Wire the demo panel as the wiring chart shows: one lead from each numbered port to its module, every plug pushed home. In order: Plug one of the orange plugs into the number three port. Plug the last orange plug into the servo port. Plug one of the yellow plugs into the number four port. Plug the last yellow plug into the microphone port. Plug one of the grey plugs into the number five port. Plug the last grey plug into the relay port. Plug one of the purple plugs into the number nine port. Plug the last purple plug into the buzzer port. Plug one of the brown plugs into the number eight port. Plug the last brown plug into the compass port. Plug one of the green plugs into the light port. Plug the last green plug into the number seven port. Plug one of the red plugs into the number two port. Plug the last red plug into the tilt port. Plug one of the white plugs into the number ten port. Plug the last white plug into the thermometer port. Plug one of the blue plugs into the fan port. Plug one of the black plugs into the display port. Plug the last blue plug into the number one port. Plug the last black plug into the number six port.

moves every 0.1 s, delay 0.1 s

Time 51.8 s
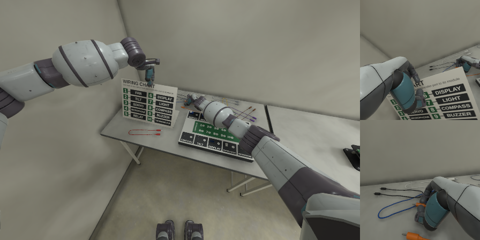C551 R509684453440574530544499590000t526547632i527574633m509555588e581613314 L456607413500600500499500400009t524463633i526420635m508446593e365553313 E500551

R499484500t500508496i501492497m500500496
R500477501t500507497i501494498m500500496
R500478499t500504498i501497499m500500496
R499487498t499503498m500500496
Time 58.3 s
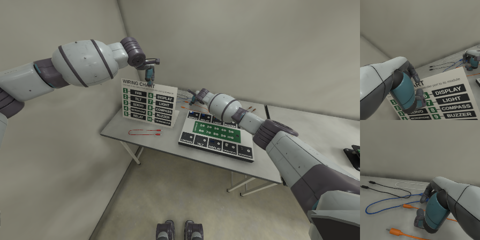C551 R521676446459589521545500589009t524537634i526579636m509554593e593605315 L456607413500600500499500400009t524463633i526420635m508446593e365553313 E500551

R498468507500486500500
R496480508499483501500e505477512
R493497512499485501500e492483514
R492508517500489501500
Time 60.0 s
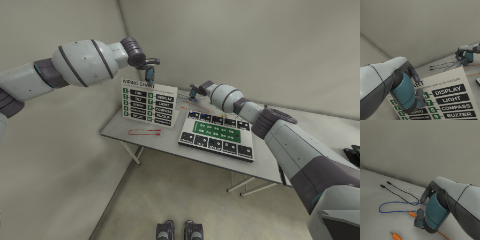C551 R517669453455589508518500598009t524537634i526579636m509554593e589596322 L456607413500600500499500400009t524463633i526420635m508446593e365553313 E500551

R486540500
R488531502
R490521502
R493515501
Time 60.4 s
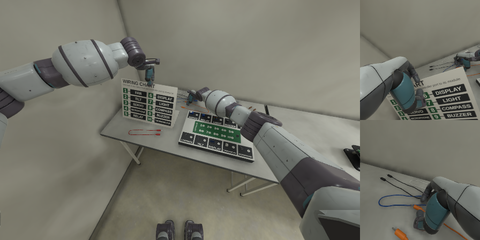C551 R512683453455589507518501598014t524534634i526583636m509554593e580601322 L456607413500600500499500400009t524463633i526420635m508446593e365553312 E500551

R496510500
hold
hold
Ri499500500
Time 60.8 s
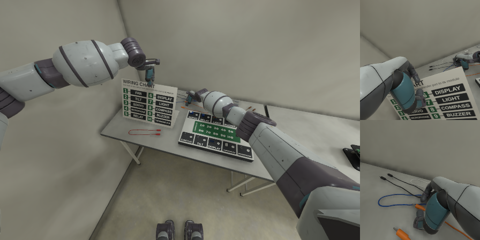C551 R511684455455589508518500598014t524534632i526583635m509554593e575602324 L456607414500600500499500400009t524463633i526420635m508446593e365553314 E500551

Ri499500501
Rt499498502
hold
hold
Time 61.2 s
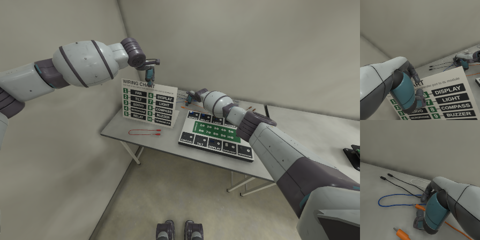C551 R511684455455589508518500598014t524534632i526583634m509554593e576602324 L456608414500600500499500400009t524463633i526420635m508446593e365553313 E500551

R498507499t499502501i500498501
R498506499t499504501i500496501
Rt500504501
Ri501495501
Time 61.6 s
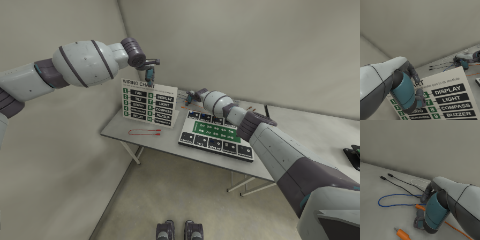C551 R511684454455589508518500598010t524536633i526580635m509554593e576602323 L456608413500600500499500400009t524463633i526420635m508446593e365553313 E500551

Ri501495500
R499506499t499502500i500495500
Ri500495500
Rt499498501i499504500
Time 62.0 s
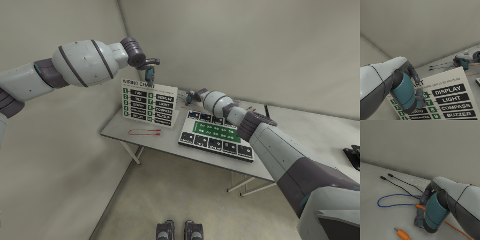C551 R510684454455589508518500598005t525539633i527575635m509554593e576602323 L456607413500600500499500400009t524463633i526420635m508446593e365553313 E500551

R500505499500500500500i499506500
Ri499507500
R500505499
Rt498496502
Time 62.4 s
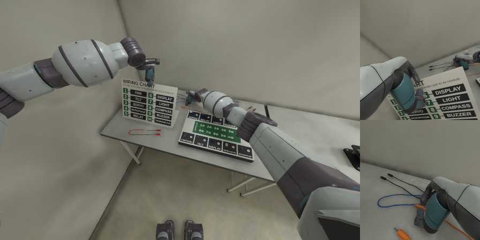C551 R510684454455589508518500598007t525539632i526580635m509554593e576602323 L456607413500600500499500400009t524463633i526420635m508446593e365553313 E500551

hold
R501503499t498496502
R503498498t498496502i499501501e508496501
R507491498t498496502i500500501
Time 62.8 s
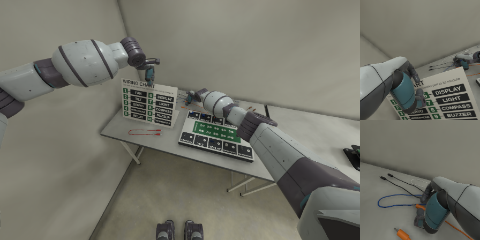C551 R511683454455589508518500598009t524538633i526581635m509554593e576602323 L456607413500600500499500400009t524463633i526420635m508446593e365553313 E500551

R510481498
R512473499t500501499i500498500
R511470498t501502499
R510473498
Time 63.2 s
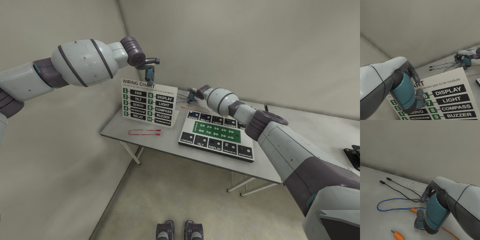C551 R515675453455589509518500598011t523535634i526580636m509554593e584599322 L456607413500600500499500400009t524463633i526420635m508446593e365553313 E500551

R506483499
R503493500
hold
R500500500
